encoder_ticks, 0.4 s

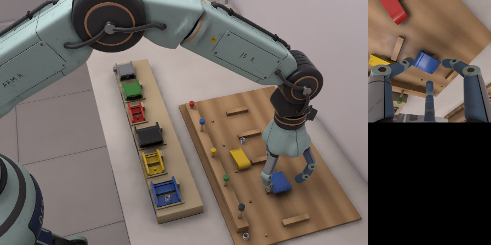R joints 6 44 72 -8 55 85, 599 -100 58, 1 -13 -99, 6 -99 13, 64, tips 0 -45 147, 33 19 147, -32 19 147. Torso joints 280. Base. Camera 273 -580 794, 16 67 -73, 97 -23 0
2120,2550,2870,1958,2675,3011,64,0,-45,147,33,19,147,-32,19,147,280,0,0,2048

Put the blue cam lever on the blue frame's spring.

2119,2559,2871,1950,2666,3023,64,0,-45,147,32,19,147,-32,19,147,280,0,0,2048
